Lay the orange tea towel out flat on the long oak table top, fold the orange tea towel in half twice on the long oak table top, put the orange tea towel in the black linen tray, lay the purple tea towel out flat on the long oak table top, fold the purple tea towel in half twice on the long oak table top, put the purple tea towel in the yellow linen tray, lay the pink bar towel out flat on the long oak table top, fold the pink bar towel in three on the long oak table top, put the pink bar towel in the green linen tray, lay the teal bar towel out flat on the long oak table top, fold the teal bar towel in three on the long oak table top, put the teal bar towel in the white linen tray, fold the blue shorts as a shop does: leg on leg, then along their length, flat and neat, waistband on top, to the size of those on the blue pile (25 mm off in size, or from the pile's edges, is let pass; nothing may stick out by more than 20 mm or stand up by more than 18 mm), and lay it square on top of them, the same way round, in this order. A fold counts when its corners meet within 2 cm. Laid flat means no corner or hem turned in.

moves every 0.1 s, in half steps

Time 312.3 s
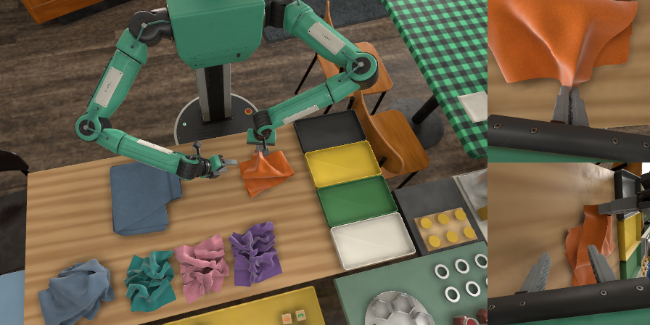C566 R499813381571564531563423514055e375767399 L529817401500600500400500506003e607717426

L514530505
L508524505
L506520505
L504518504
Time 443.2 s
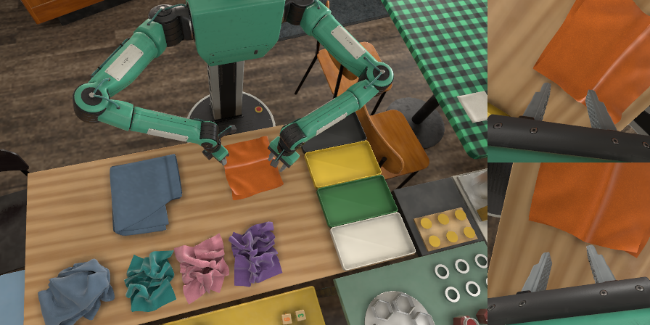C566 R487806385515599504567493426052e394716391 L544804379485599496433493574052e628737434

R513506491507532495500 L507512533493532505500
R513504491507530495500e506506497 L505510533491532505500e522504520
R513504489507530495500 L505510531491530505500
R511504489506532497500 L507510531493530505500
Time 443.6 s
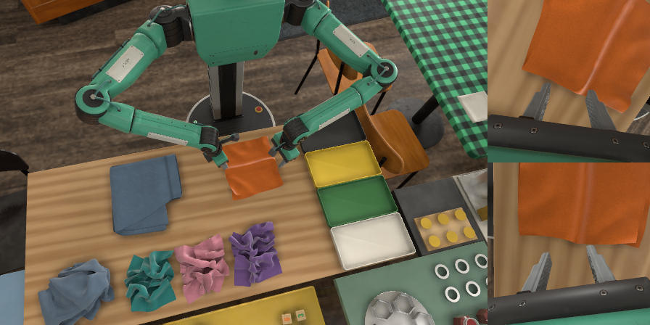C566 R490808383520598506548495412052e394718391 L545806385480598494452496588052e633738439

R511506491508532497500 L507512533493532505500
R513506491509532495500 L507512533491532505500
R511506493507530495500 L507510529492530503500
R506504497504518496500 L504506519496518502500
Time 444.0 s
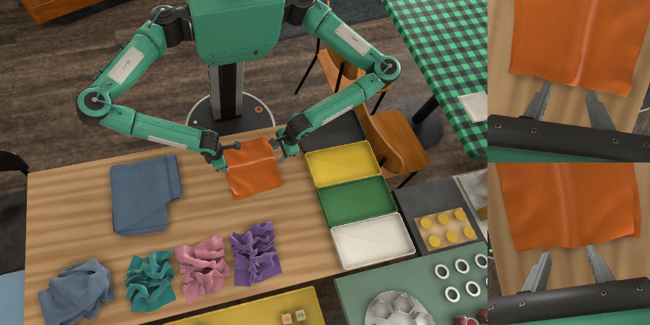C566 R493809380524597506526500403052e394720391 L547809392475597493474500597052e638740444

L499500508
R500498500
hold
hold
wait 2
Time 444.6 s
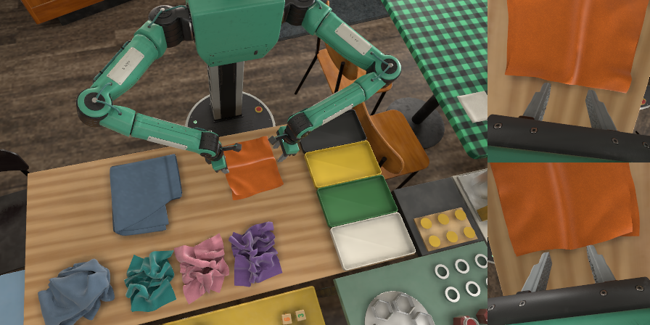C566 R493809380525597507523501403052e394721391 L547809392475597494476500597052e638740445

R498498504
hold
hold
hold
R514514501498502504505 L496516500500502498505
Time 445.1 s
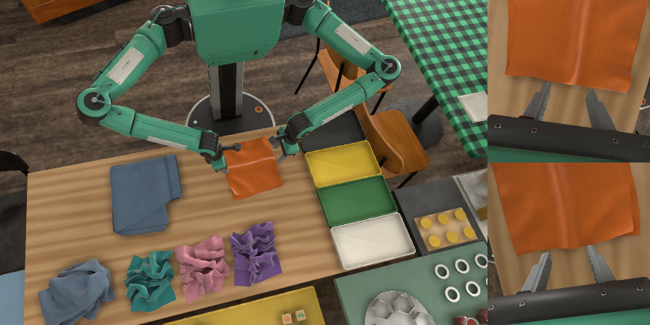C566 R493809380525597507523501403052e394721391 L547809392475597494476500597052e638740445

R528530499497502506500 L490534499500502496500
R536538498497500508500 L488542499503500494497
R532536499497500506497 L488538499503500494500
R520522502498500504500e536506485 L492522503
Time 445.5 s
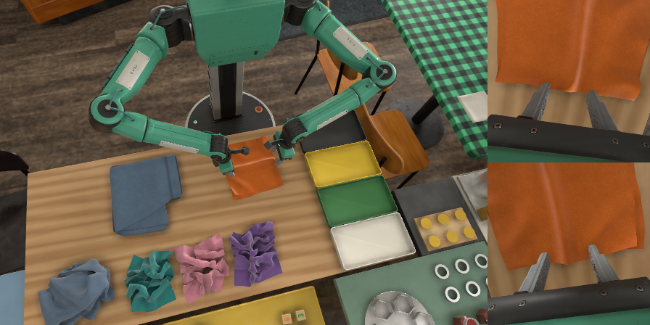C566 R499817379520598505523500403054e404724386 L544817392478598496477499597054e634744441

R506506503 L496504504498500498500
hold
hold
hold
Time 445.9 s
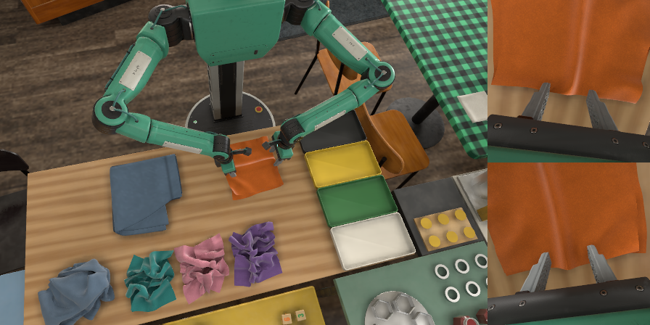C566 R500818380520598504523500403054e406723385 L544818392479598495477500597054e634744441

hold
hold
R500512504 L500512500
R500528504 L498526500
